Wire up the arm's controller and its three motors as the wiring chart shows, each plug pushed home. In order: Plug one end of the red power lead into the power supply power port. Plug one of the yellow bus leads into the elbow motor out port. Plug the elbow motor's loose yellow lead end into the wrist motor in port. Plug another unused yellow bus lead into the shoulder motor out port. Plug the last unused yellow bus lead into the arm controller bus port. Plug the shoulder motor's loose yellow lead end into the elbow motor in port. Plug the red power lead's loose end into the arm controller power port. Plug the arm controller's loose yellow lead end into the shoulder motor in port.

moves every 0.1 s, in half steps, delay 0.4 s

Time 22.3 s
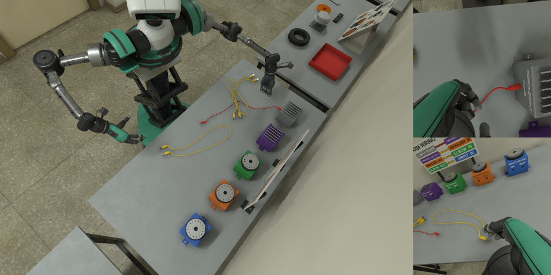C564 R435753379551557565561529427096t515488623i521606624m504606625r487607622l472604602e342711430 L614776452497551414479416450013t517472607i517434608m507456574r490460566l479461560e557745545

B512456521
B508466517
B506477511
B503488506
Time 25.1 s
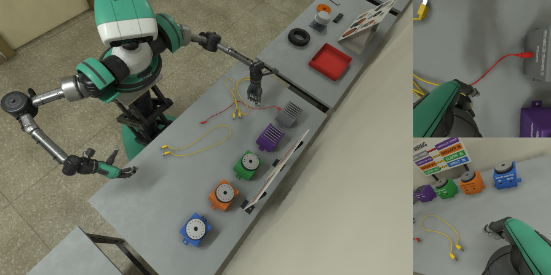C564 R431753341541557571571529436096t515488623i521606624m504606625r487607622l472604602e331711379 L596776438507552415484417447068t515510624i515398625m507456574r490460566l479461560e528745523

L429498456507538487500t500494499i500512500
L429496456507538487500t500491500i500512500
L429496456507538487500t500490500i500505500
L427496458506538485500t500490500i500505500
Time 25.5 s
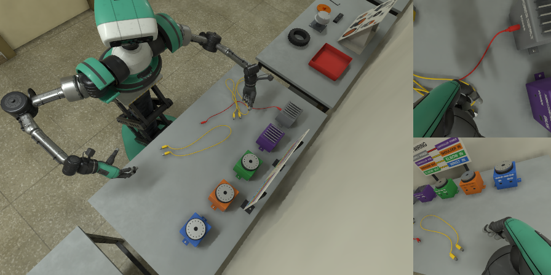C564 R431753341541557571571529436096t515488623i521606624m504606625r487607622l472604602e331711379 L585775432492558419466422447045t515495626i515414625m507456574r490460566l479461560e528745522

L427498458503538485500t500490500
L427498458503538485500t500489500
L427496455502536483500t500496499i500507499l500500499e504504479
L429496456502536483500t500499500i500501500l500499500
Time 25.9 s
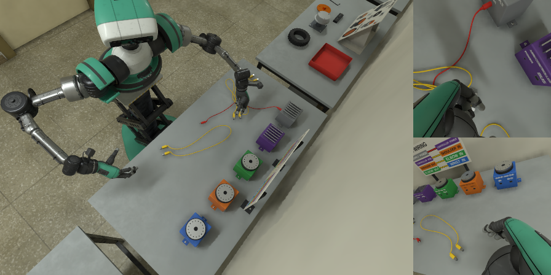C564 R431753341541557571571529436096t515488623i521606624m504606625r487607622l472604602e331711379 L569775423476565428443430456030t515488625i515430626m507456574r490460566l479461560e528746520

L427498458501538484500t500497499i500502499
L427500458499538486500t500488498i501507498m500500498r500499498l500500499
L427502458498538484500t500498500i500498500m500500501r500499500l501500500
L427502458497538482500t500498500i500501500m499500500
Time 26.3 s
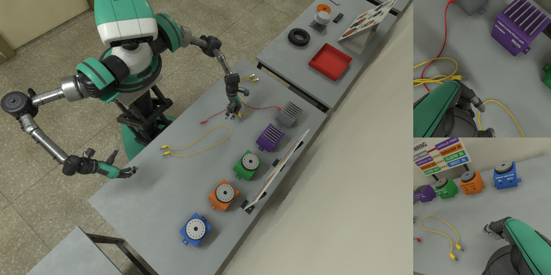C564 R431753341541557571571529436096t515488623i521606624m504606625r487607622l472604602e331711379 L555775415467570436428438469018t515477625i515432625m507456574r490460566l479461560e528748517

L424504457495538484500t500504501i499494501m500500501r500500501
L424506457495536484500
L424506457495536484500
L427506458493536485500e498510468
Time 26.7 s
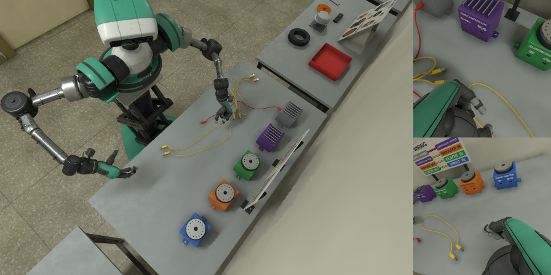C564 R431753341541557571571529436096t515488623i521606624m504606625r487607622l472604602e331711379 L539775406459575448415448492008t515470623i516438624m507456573r490459565l478461559e528750511

L427506458492538486500e497508470
L428508459492538486500e494510469
L426506459489536486500e492512466
L428508459489536486500
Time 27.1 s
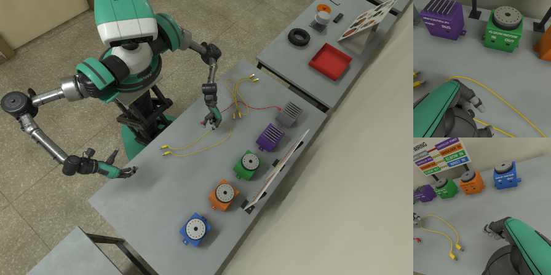C564 R431753341541557571571529436096t515488623i521606624m504606625r487607622l472604602e331711379 L525776398456578455411457514014t515473624i515433625m507456574r490459566l479461560e528753505

L428506459487536487500
L428506459487536490500
L426508459487536490500
L427510460487538490500
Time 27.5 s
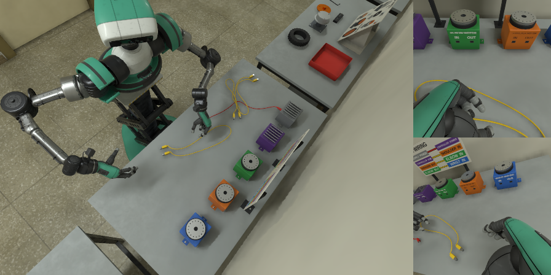C564 R431753341541557571571529436096t515488623i521606624m504606625r487607622l472604602e331711379 L510778390454581463414468539014t515474624i515433625m507456574r490459566l479461560e527755498

L431514462484538489500
L439522466484536492500
L446528473484536492500e493506488
L459534479485534494500e497502492
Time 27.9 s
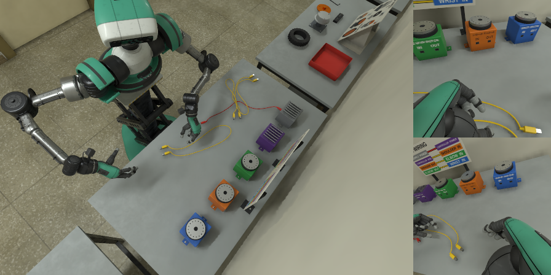C564 R431753341541557571571529436096t515488623i521606624m504606625r487607622l472604602e331711379 L494780381452582470426481565014t515474624i515433625m507456574r490459566l479461560e524758491

L468536484488528497500
L476534488492518499500
L485520494494508499500
L496508498
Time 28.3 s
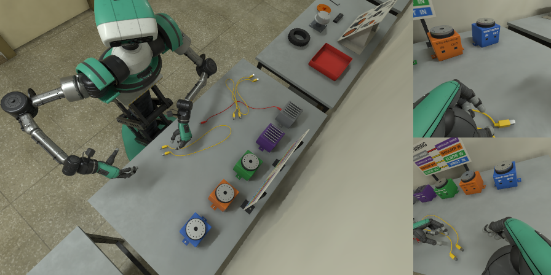C564 R431753341541557571571529436096t515488623i521606624m504606625r487607622l472604602e331711379 L481784374450583474445493583014t515474624i515433625m507456574r490459566l479461560e522760486

hold
hold
hold
L499510498
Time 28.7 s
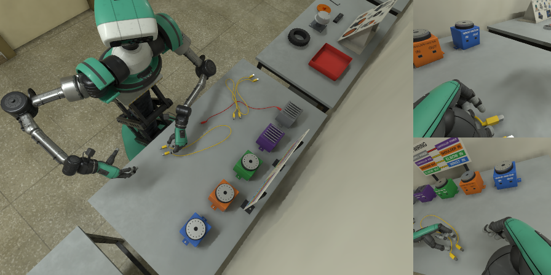C564 R431753341541557571571529436096t515488623i521606624m504606625r487607622l472604602e331711379 L475790371448582476458499591014t515474624i515433625m507456574r490459566l479461560e520761485

L498522494
L494528492
L493526490t500497500i500501500
L491522492t500495500i500503500
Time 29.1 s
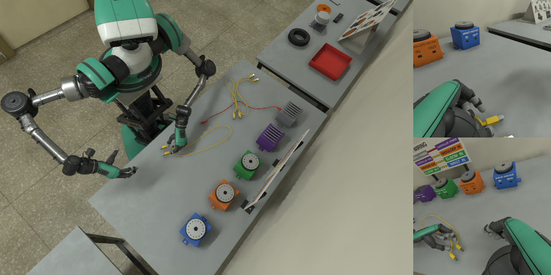C564 R431753341541557571571529436096t515488623i521606624m504606625r487607622l472604602e331711379 L475790371448582476458500591014t515474624i515433625m507456574r490459566l479461560e520761485

L495518494t500495500
L498510497t500495500i500503500
Lt500496500i500503500
Lt500496500i500503500
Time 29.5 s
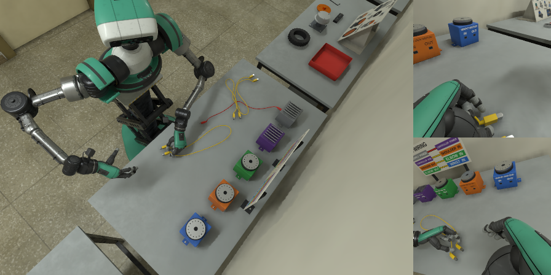C564 R431753341541557571571529436096t515488623i521606624m504606625r487607622l472604602e331711379 L474795370448582476458500591014t515473624i515433625m507456574r490459566l479461560e519763484

Lt499496500i500503500
Lt499496500i500504500
L500498500t499495500
L500490500t499495500i500504501
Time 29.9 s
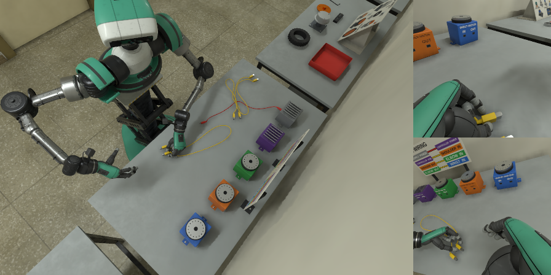C564 R431753341541557571571529436096t515488623i521606624m504606625r487607622l472604602e331711379 L474797369448582476458500591006t516467624i515437625m507456574r490459566l479461560e517764483

L500476500500498500500t500496498i501503499
L501460502504494502500t501491496i502510496m500500498r500500498l500500498
L504448502508488504500m500500497r500500497
L514438499513482507500t501493498i501507498l500500497e511482481
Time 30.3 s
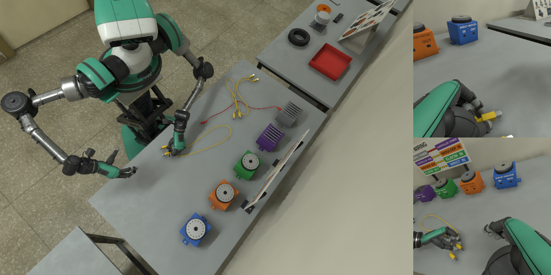C564 R431753341541557571571529436096t515488623i521606624m504606625r487607622l472604602e331711379 L474797369448582476458500591002t515464625i515439625m507456574r490459566l479461560e517764483

L522436499515478509500m500500497r500500497e513478477
L529442498516476511500t501492498m500500497r500500497l501500498
L526452501516476511500t501491497i501509497m500500497l501499498
L518470501510484507500t502489496i502511496m500500497r500500497l501499498
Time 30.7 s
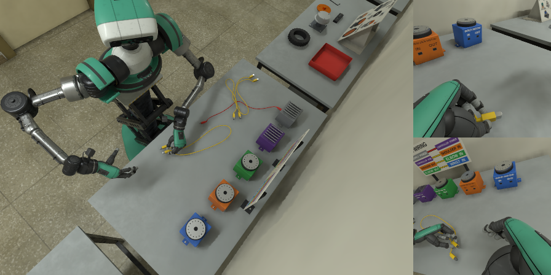C564 R431753341541557571571529436096t515488623i521606624m504606625r487607622l472604602e331711379 L474791369448582476454497589000t515463624i516441625m507456572r490459564l479461558e518762482

Lt501494498i501507498m500500497l500500498
L500500500i501506498m500500497r500499497l500500498
Lt501493498m500500497l500500498
hold
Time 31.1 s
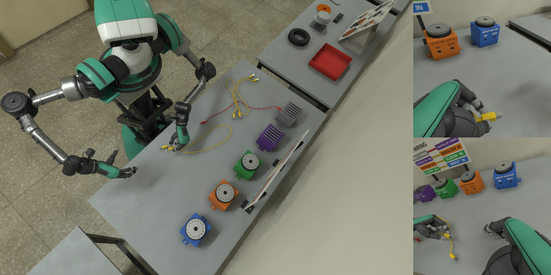C564 R431753341541557571571529436096t515488623i521606624m504606625r487607622l472604602e331711379 L479779369446581476441484579000t515463624i516440625m507456569r490460561l479460555e520759478

L507500500504494502500
L520498500512482509500m500499499r499499499l500499499
L533498500515472513500
L538498501516468518500
L543500500516468518500
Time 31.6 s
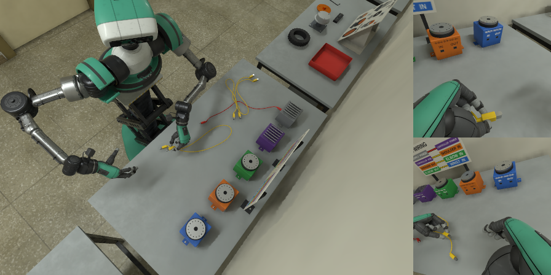C564 R431753341541557571571529436096t515488623i521606624m504606625r487607622l472604602e331711379 L480778369446580476439482577000t515463624i516440625m507456564r490459558l479460552e520758477

L548498501516470518500
L553496500515470519500
L553496500513468520500
L554498501512468519500
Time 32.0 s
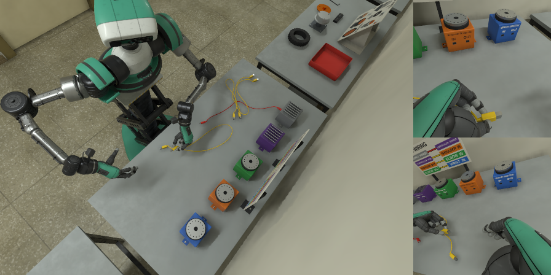C564 R431753341541557571571529436096t515488623i521606624m504606625r487607622l472604602e331711379 L485777369443578474429470564000t515463624i516440625m507455563r490458557l478459552e520758476

L554500501510468520500e507494502
L554500501509470521500
L554500501509468521500
L552500503509468521500
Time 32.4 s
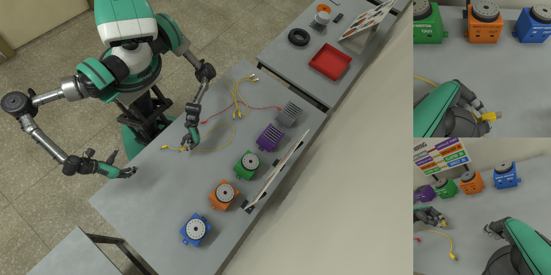C564 R431753341541557571571529436096t515488623i521606624m504606625r487607622l472604602e331711379 L495777369439573469423454544000t515463624i516440625m507455563r490458557l478459552e520758475

L551502504507468522500
L552504503504470522500
L554506504503468523500
L552508503501468524500
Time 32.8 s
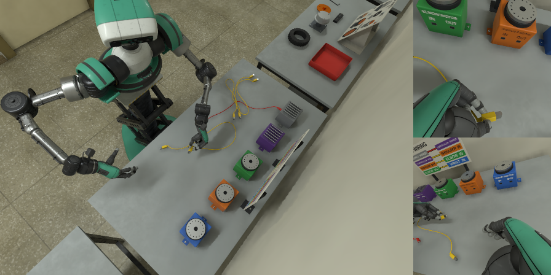C564 R431753341541557571571529436096t515488623i521606624m504606625r487607622l472604602e331711379 L506777369437566459423441523000t515463624i516440625m507455563r490458557l478459552e521757475

L552508503501468524500t502494498r500499500
L551508501500470523500
L551510504497468522500
L551512504497468522500
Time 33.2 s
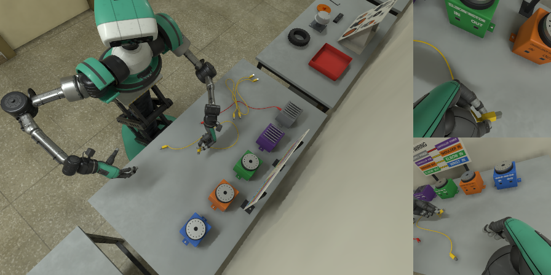C564 R431753341541557571571529436096t515488623i521606624m504606625r487607622l472604602e331711379 L515777369437559450429430507000t515463624i516440625m507455563r490458557l478459552e521758476

L551512504495468524500
L550512502494468522500
L548514503493468520500
L548514501491468522500
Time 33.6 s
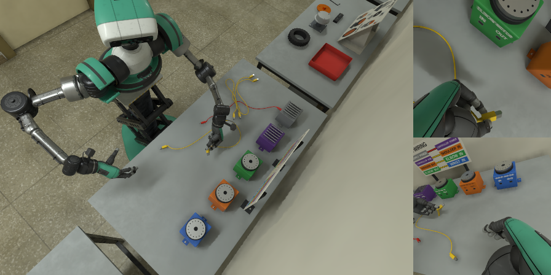C564 R431753341541557571571529436096t515488623i521606624m504606625r487607622l472604602e331711379 L527778369441547434444417491001t517463624i516440625m507455563r490457557l478459552e520759478

L547514499490468523500
L545516496489468521500t501492497i501508497
L541518494489468519500t501490497i501510497r500500499
L534520492487468520500t501492498i501508498e489512506
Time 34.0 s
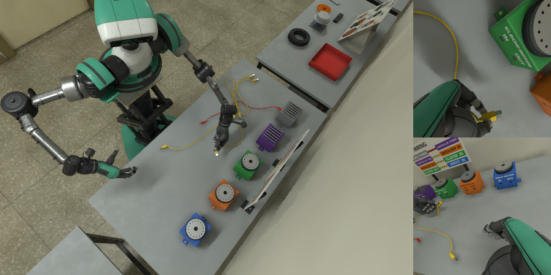C564 R431753341541557571571529436096t515488623i521606624m504606625r487607622l472604602e331711379 L538781369451536420461409483001t517463624i516440625m507455563r490457557l478459552e519761479

L530518490486468518500t500490497i501510497
L526518488485468517500t501489497i502512496m500500499
L520520487485468517500t501491497i502510496
L518520484485474514500t500493498i501508497l500499499
